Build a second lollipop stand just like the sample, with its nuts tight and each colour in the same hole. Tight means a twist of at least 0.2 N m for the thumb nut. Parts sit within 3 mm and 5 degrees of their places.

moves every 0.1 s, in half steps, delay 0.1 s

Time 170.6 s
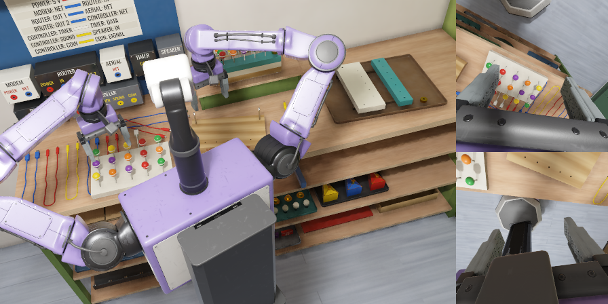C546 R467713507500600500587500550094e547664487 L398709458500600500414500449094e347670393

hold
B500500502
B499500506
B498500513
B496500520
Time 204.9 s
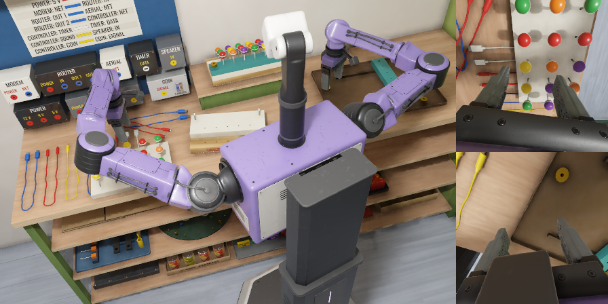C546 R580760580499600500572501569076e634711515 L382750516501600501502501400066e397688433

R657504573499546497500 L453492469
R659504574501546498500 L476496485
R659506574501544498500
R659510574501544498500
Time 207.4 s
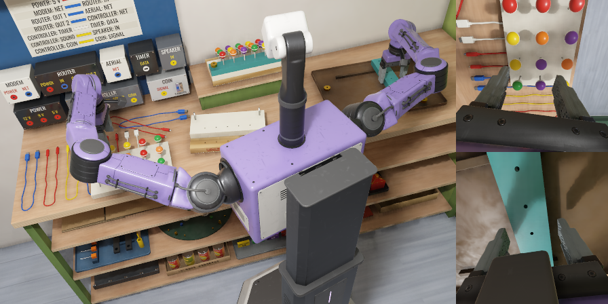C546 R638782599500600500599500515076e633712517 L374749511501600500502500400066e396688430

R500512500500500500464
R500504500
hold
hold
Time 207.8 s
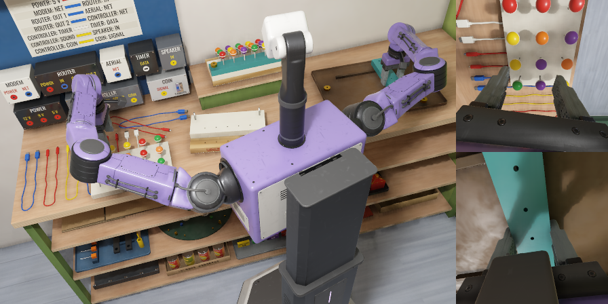C546 R638783599500600500599500515052e633712518 L374749511501600500502500400066e396688430

R500496500
R500472500500498500500
R497442501500494500500
R491400499500484500500
R476378493500474500500
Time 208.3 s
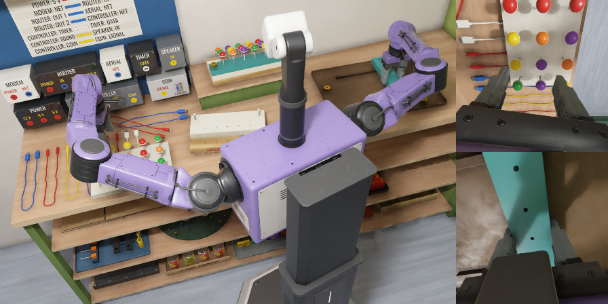C546 R638776600500600500598500518052e634712516 L374749511501600500502500400066e396688430

R438392483500466500500
R397428469500462500500
R364464458498460499500
R347482451498462499500
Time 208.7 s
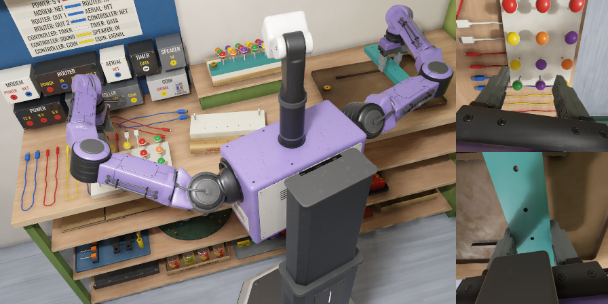C546 R627762597500600501594500535052e636715513 L374749511501600500502500400066e396688430

R341492445500462500500
R337494440499462502500
R339496436499462502500
R341496435499464502500
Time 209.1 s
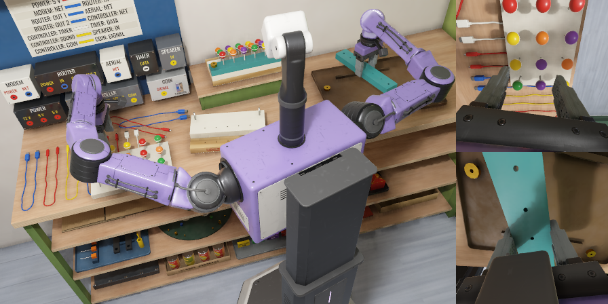C546 R598761587501600501582499557052e636715513 L374749511501600500502500400066e396688430

R339498436499464502500
R338498438499462502500
R335498443499462502500e449424556
R336498446497462501500e436420562
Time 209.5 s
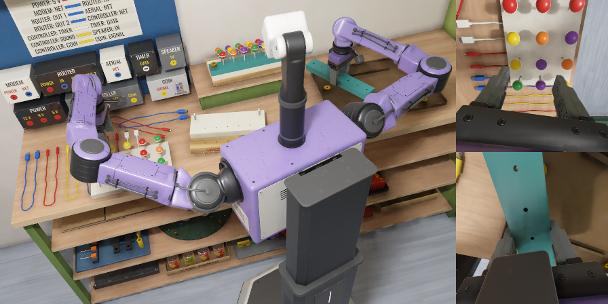C546 R575760579501600501571498570052e631705519 L374749511500600500502500400066e396688430

R336500451499462502500
R336500453499462502500
R336500453499464502500
R335498455499464502500e382444561
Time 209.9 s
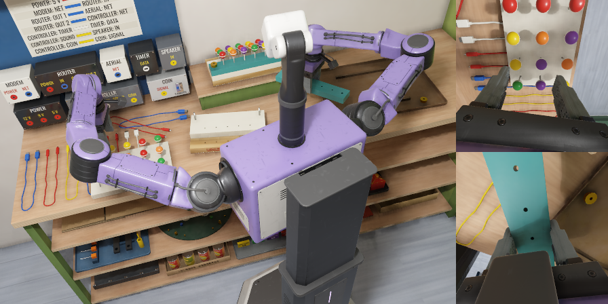C546 R545760571501600501552498585052e616692530 L374749511500600500502500400066e396688430

R334498457499464502500
R330498459498462503500
R329498465498462503500e356476543
R330498468499462502500e352488534
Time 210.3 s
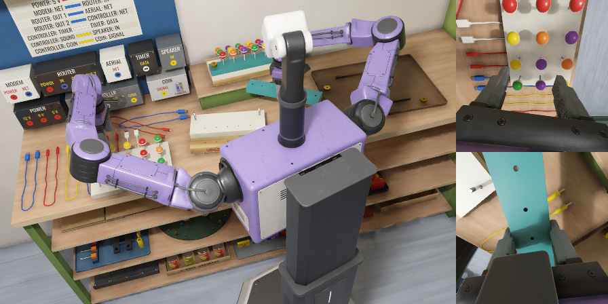C546 R517760565501600500533499594052e594685539 L374749511500600500502500400066e396688430

R328498470501462503500e349500524
R331500469501464503500e349508513
R337500468501464503500e354514501
R349502466501466503500e363522493
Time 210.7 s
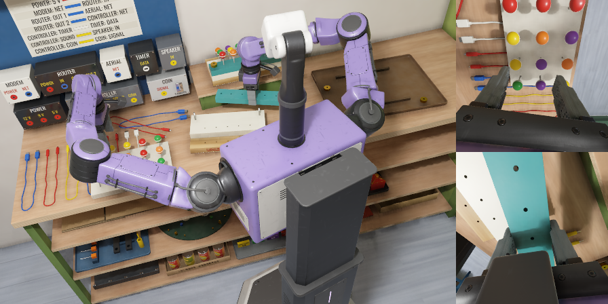C546 R493760561501600501515499599052e569685542 L374749511500600500502500400066e396688430

R384516471501474503500
R424528479499484502500
R460528489499492502500
hold
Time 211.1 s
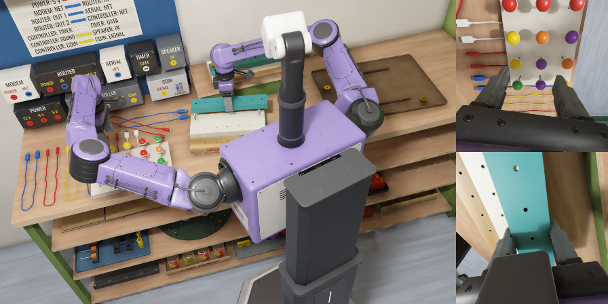C546 R475763557501600500501500600052e554689541 L374749511501600500502500400066e396688430

hold
hold
hold
R501500498
R502500497499500502500
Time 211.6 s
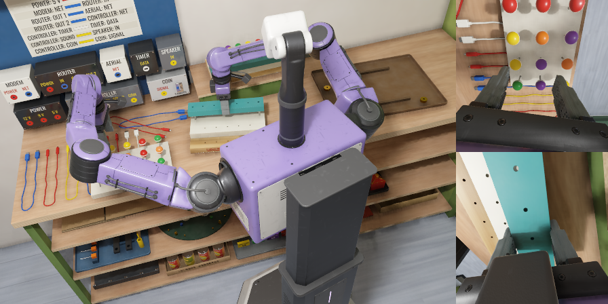C546 R474764557500600500500500600052e553690541 L374749511501600500502500400066e396688430

R502502497
R501504498
R500510500
R500514500
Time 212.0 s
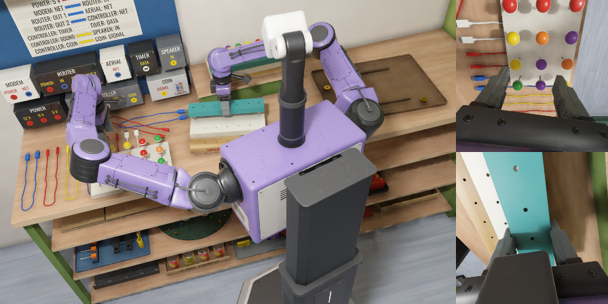C546 R474765556500600500500500600052e554690541 L374749511501600500502500400066e396688430

R500512500
hold
hold
hold
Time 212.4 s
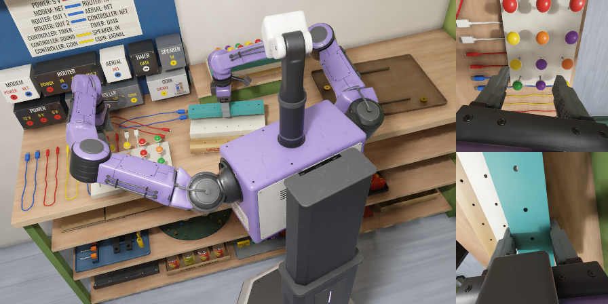C546 R474767556500600500500500600052e554691541 L374749511501600500502500400066e396688430

hold
R500502500
R502506501502500501500
R500512500
R500514500
hold
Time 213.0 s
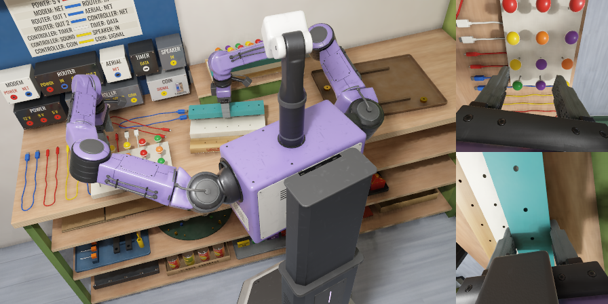C546 R474768557499600501501499600052e554692542 L374749511501600500502500400066e396688430

R500506500
hold
hold
hold
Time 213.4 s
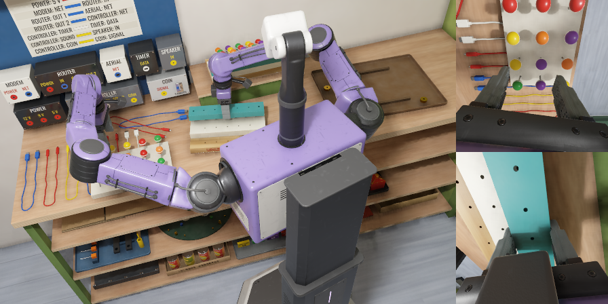C546 R474769557499600501501499600052e553692542 L374749511501600500502500400066e396688430

R501512498
R501524498498500499500
R501528498
R500524500
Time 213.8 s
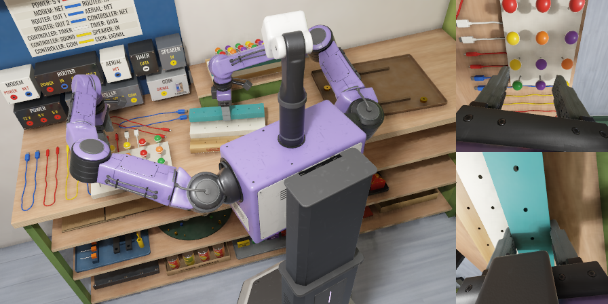C546 R474772557500600500500500600052e553693542 L374749511501600500502500400066e396688430

R500514500
R502508501500500500520
hold
hold
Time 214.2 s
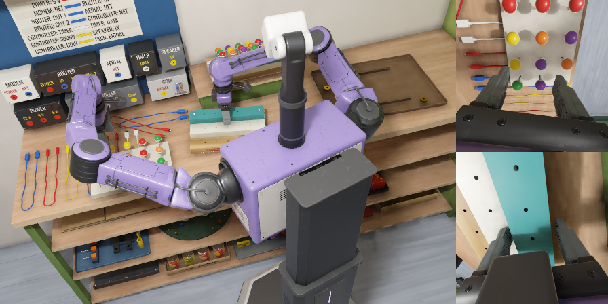C546 R474774557500600500500500600072e552694542 L374749511501600500502500400066e396688430

hold
R500494500
R498472499e504494500
R500444500e509478496
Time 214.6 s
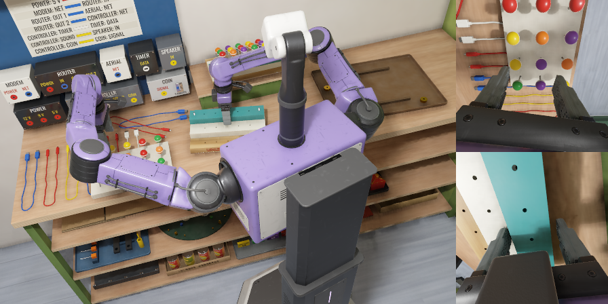C546 R474773557500600500500500600072e553694542 L374749511501600500502500400066e396688430

R502414501e514464492
R511398505500504500472e521452489
R542416516502518501500e545454495
R579446532503534499500e574460501
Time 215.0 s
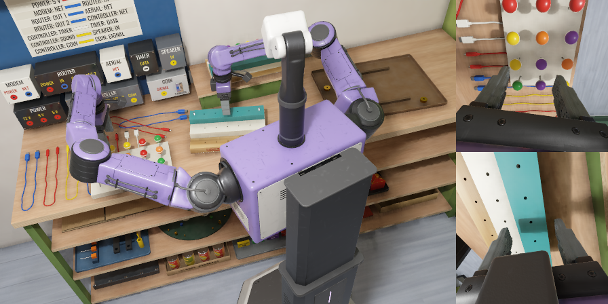C546 R477758558499600501506500600044e556687541 L374749511501600500502500400066e396688430

R613482549504550500500e600472505
R635504559504558500500e613480504
R644518563504564500500e619488498
R647522562504566500500e619496493
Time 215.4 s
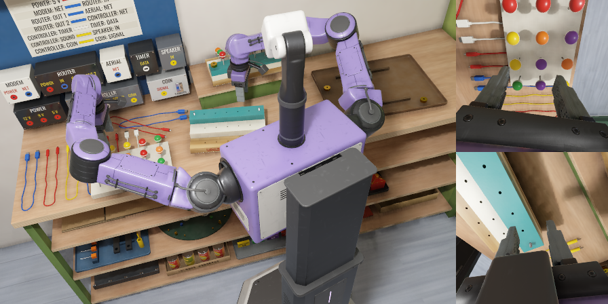C546 R496757566499600503533497594044e574683541 L374749511501600500502500400066e396688430

R647524562504566500500e616504487
R648524565505566503500e612510482
R648526568505566503500e608514477
R648524568505566503500e603520474
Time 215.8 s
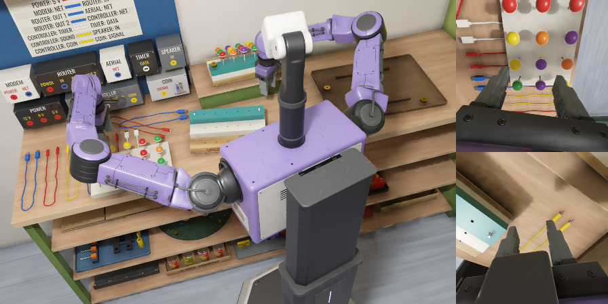C546 R520761577499600507566496575044e594684539 L374749511501600500502500400066e396688430

R648524568505566503500e597526473
R650524566505566503500e593530468
R648528565505566503500e583536469
R649534563507566504500e577540467
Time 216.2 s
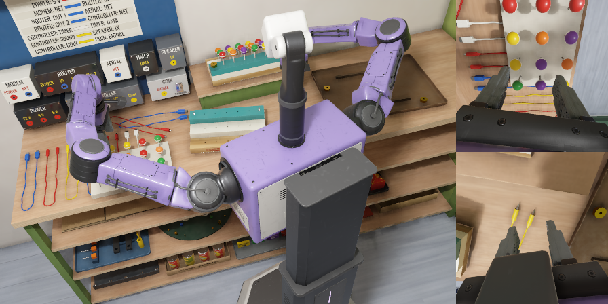C546 R544765588499600510589496545044e609689534 L374749511501600500502500400066e396688430

R644540563506566506500e569544467
R639544560506564506500e558542470
R615542550504554505500e542536477
R590536537503540502500
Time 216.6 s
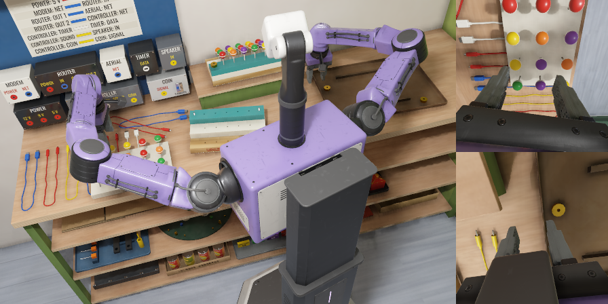C546 R569772598499599513600500508044e620696529 L374749511501600500502500400066e396688430

R555522522503524502500
hold
R510504504
hold
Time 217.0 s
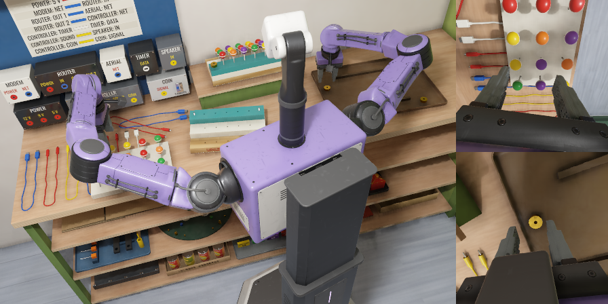C546 R574774600500599514600500500044e622698527 L374749511501600500502500400066e396688430

hold
R500500500
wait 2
R500500500498480499500
R500502500497458498500
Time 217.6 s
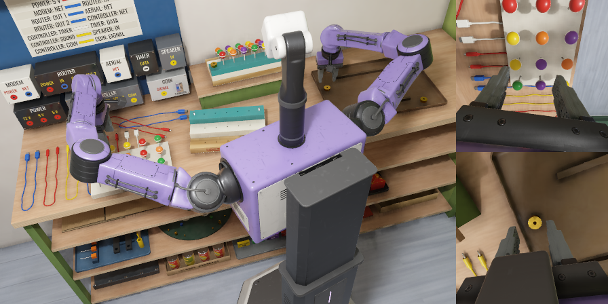C546 R574774600499599514600500506044e622698527 L374749511501600500502500400066e396688430

R501506498495432497500
R501508498495412497500
R501510498496400500500
R501510498496394500500
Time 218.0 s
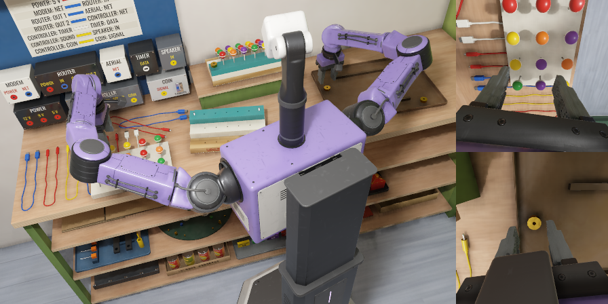C546 R574775600496599510589499546044e622700528 L374749511501600500502500400066e396688430

R501510498497392501500e503522502
R501510498499390502500e504522500
R502510497501392506500e504520500
R501512498503398507500
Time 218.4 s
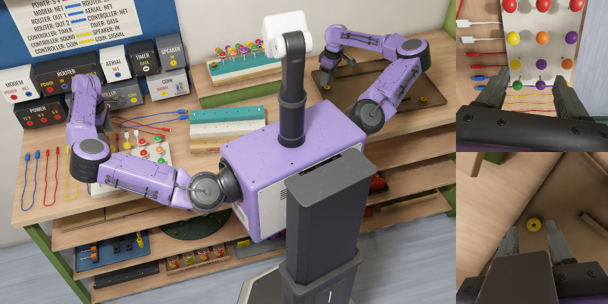C546 R574777600490599504545501589044e622703528 L374749511501600500502500400066e396688430

R501522498503418507500
R501534498502442504500
R501542498502466501500
R501540498
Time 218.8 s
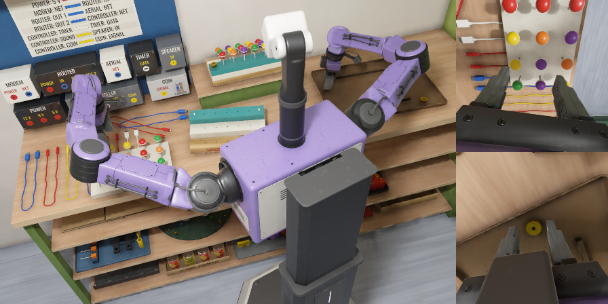C546 R574782600486599501507500600044e621704529 L374749511501600500502500400066e396688430

R500528500
R500514500502500501473
hold
R501502498500500500500
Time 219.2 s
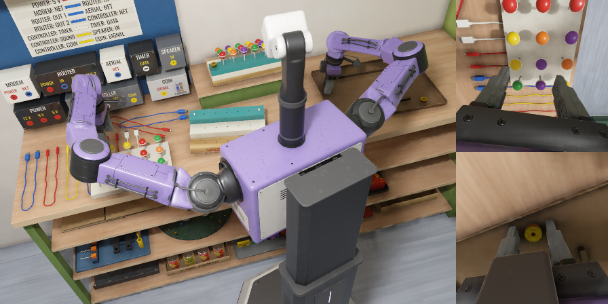C546 R574786600486599501505500600024e621705530 L374749511501600500502500400066e396688430

hold
R500496500
R501472498
R501440494500502500490
R501402475500506500500
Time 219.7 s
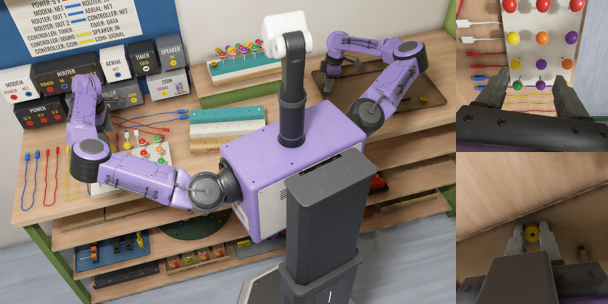C546 R574782600486599501505500600024e622704529 L374749511501600500502500400066e396688430

R494382456500512500500
R457392443500514500500
R416418441498516499500
R376452445498516499500e469466523
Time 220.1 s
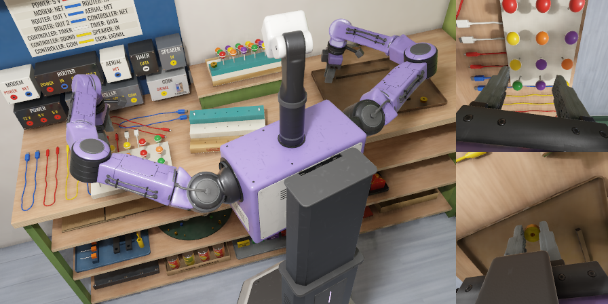C546 R571766593486599503511499599024e627703524 L374749511501600500502500400066e396688430

R352476451498516499500e444454541
R340490455498516499500e427450549
R337492456499516502500
R337496456499514502500
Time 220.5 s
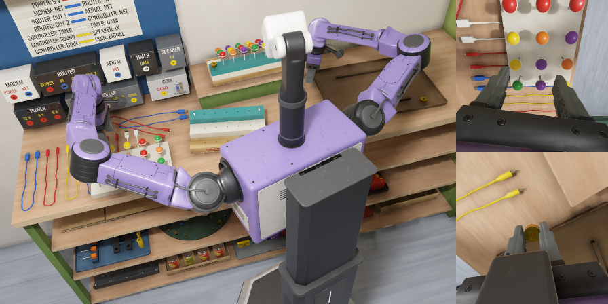C546 R547761585488599503521500598024e616694532 L374749511501600500502500400066e396688430

R340498455501514503500
R339498457501514503500e383456541
R341496456501516503500e379464533
R339494457501516503500e370470528
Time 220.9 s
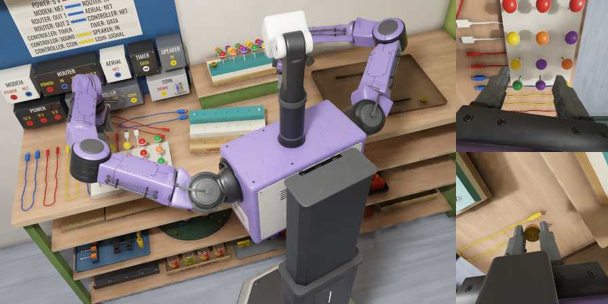C546 R521761578488599504529500596024e597686539 L374749511500600500502500400066e396688430

R339494457501516503500e362474518
R337494456501516503500e357482511
R337494456501514503500e355488500
R337494456501514503500e353498492
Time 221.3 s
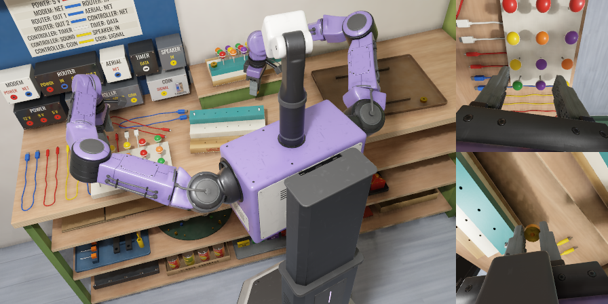C546 R495760572488599505538500593024e573682541 L374749511500600500502500400066e396688430

R337494456501514503500e352506482
R338496454501516503500e351518472
R340496455501516503500e353528461
R343496457502516501500e353542449
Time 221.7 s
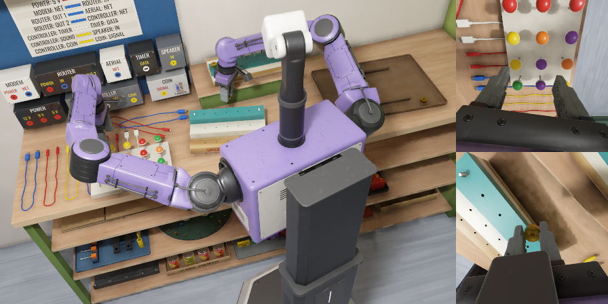C546 R465759564489599506546500589024e548685537 L374749511500600500502500400066e396688430

R353498461501514503500
R383510468501510503500
R420520477502506504500
R456518487
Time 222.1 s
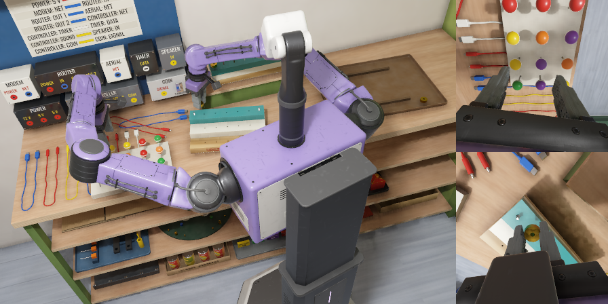C546 R445760558490599506552500586024e529693529 L374749511501600500502500400066e396688430

R482510496
hold
hold
hold
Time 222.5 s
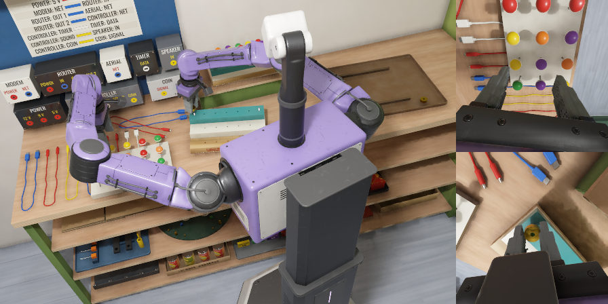C546 R442762557488599508552500585024e526694527 L374749511501600500502500400066e396688430

R504502498
R508504495
R507506497
R504508498
hold
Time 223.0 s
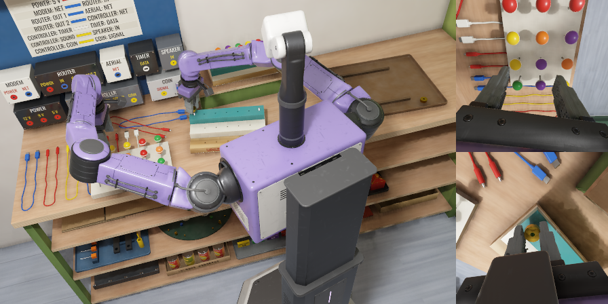C546 R443763557488599508552500585024e527694528 L374749511501600500502500400066e396688430

hold
hold
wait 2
R502500501
R502502501
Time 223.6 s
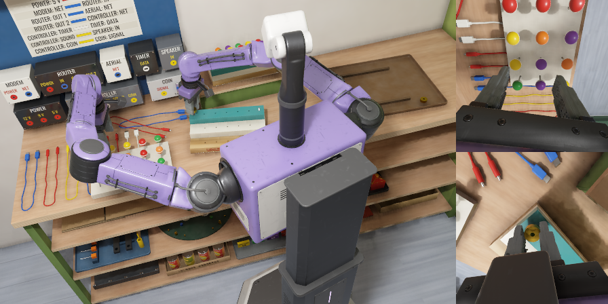C546 R443763557488599508552500585024e527694528 L374749511501600500502500400066e396688430

R503506499
R503510499
R501514498
R500514500
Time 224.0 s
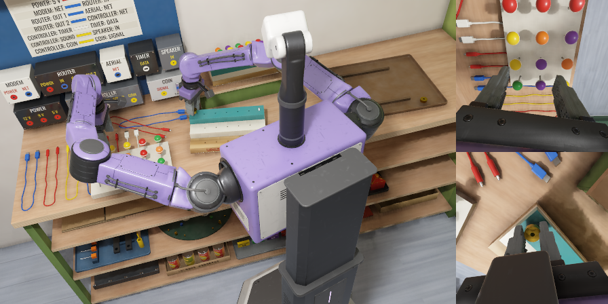C546 R443765557488599508552500585024e528694528 L374749511501600500502500400066e396688430

R500514500
R500510500
hold
hold
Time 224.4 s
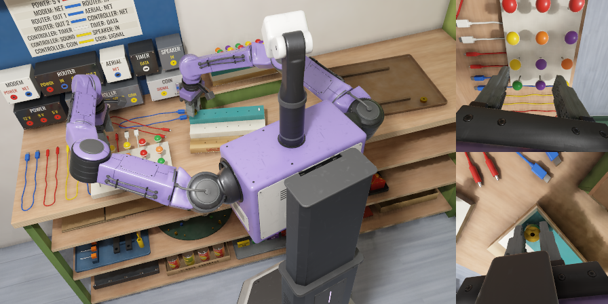C546 R443766557488599508552500585024e527695528 L374749511501600500502500400066e396688430

hold
R499500502
hold
hold
hold
R500500500
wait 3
R500500500500500500518
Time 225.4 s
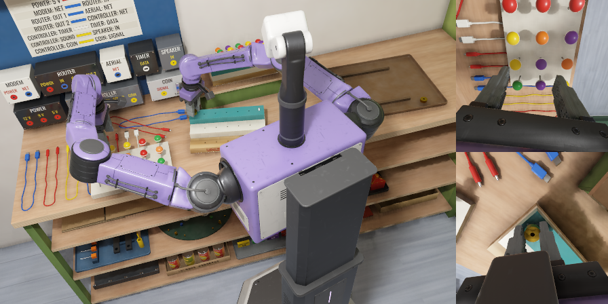C546 R443766557488599508552500585024e527695528 L374749511501600500502500400066e396688430

hold
hold
hold
R500496500
R501472498
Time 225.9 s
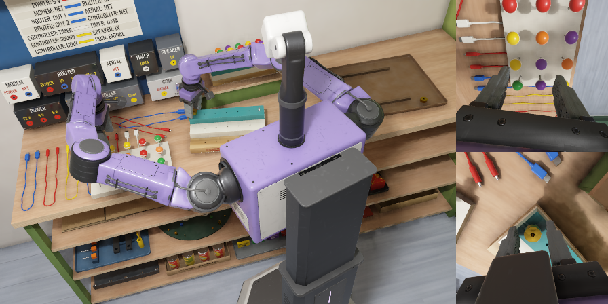C546 R443766557488599508552500585042e527695528 L374749511501600500502500400066e396688430

R507446500500502500500
R541436502498504499505
R583442506498508499500
R627464510497512498497e619424543
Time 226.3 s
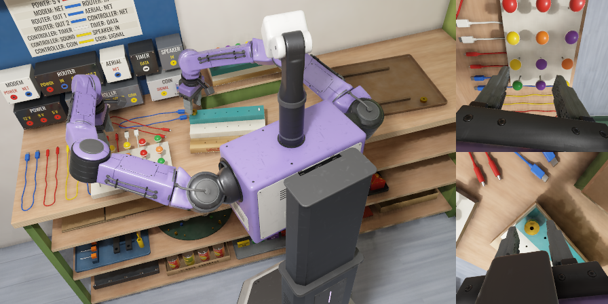C546 R446758557489599508554500584047e533687530 L374749511501600500502500400066e396688430

R656486509496514500500e643430543
R672502510494514499500e654444536
R678510508495516497500e654454524
R678512508495516497500e654466513
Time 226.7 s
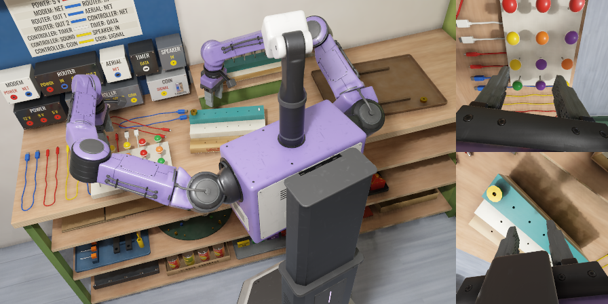C546 R471756559489599507560501580044e557676536 L374749511501600500502500400066e396688430

R678512508495516497500e653478503
R678514508495516497500e654488494
R677512510495516497500e653500484
R677512510496516495500e654512475
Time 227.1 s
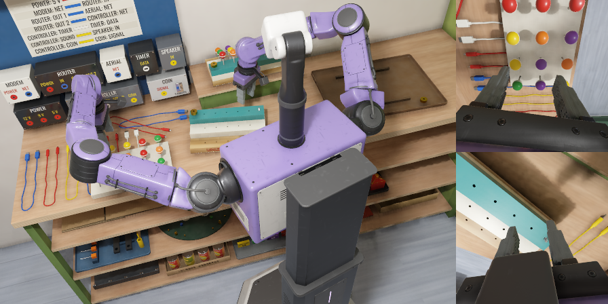C546 R500757561490599506567502574044e583673535 L374749511501600500502500400066e396688430

R678514508496516495500e655526466
R679514507496516495500e655540454
R679514507496516495500e654556444
R673514505496516495500e650578435
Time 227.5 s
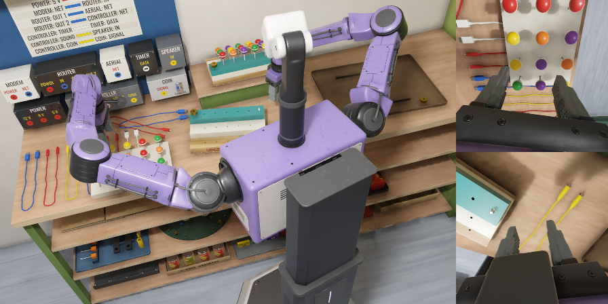C546 R529759562492600505574502568044e610679528 L374749511501600500502500400066e396688430

R666512506496514495500e645622432
R651512503495514497500e627658430
R632510504496512495500
R616510506496510495500e555716445
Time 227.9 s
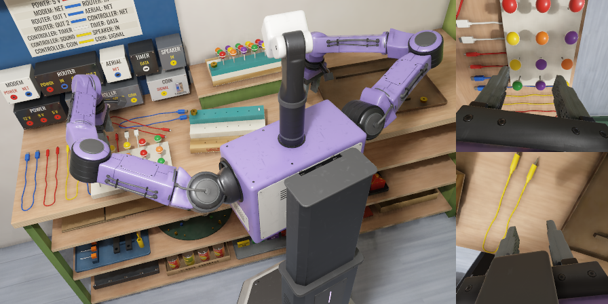C546 R557760563493600504579503561044e633704516 L374749511501600500502500400066e396688430

R622512507498510496500e530692436
R648516511497512493500e524638419
R673516513497516493500e523594409
R685514513497518493500e517566414
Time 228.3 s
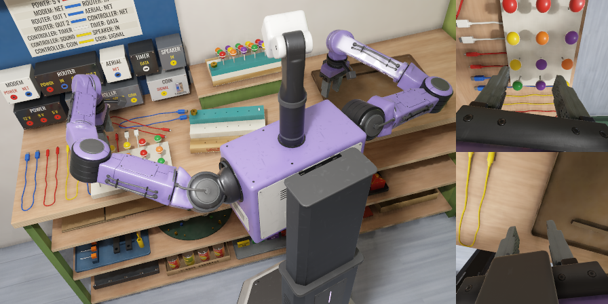C546 R577762565494600503582504557044e638732504 L374749511501600500502500400066e396688430

R686514511497518493500e514544424
R683516512497518493500e511528436
R680516510497516493500e509514447
R679514507497516493500e509504459
